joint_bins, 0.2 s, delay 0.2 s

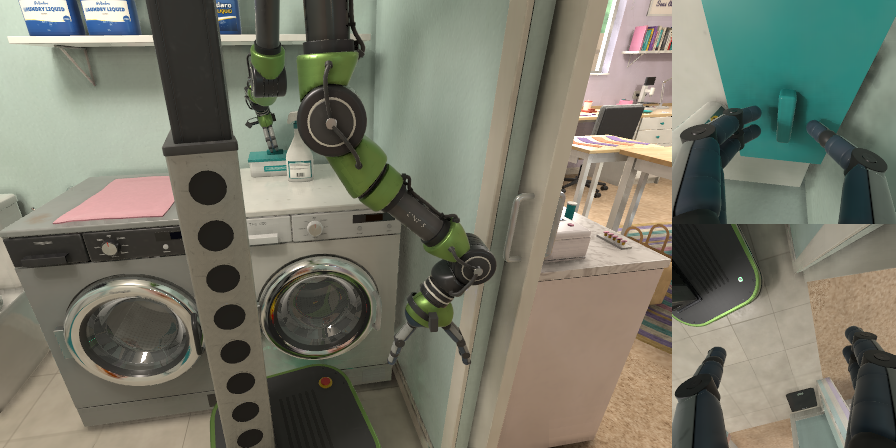R joints 20 -6 57 0 -86 0, 254 -286 731, 7 -3 -100, 94 -34 8, 126, tips 0 -75 146, 12 74 147, -12 74 147. L joints 89 20 66 19 -51 168, 144 778 962, 20 -8 -98, 18 98 -4, 50, tips 0 34 145, 12 -33 146, -12 -33 146. Torso joints 838. Base. Camera -101 -761 1282, 29 87 -41, 95 -33 -2

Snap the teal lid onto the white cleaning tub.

128 128 128 128 128 128 255 128 128 128 128 128 128 128 128 128 134 111 156 127 119 118 101 128 128 128 128 128 128 128 128 128 128 128 128 128
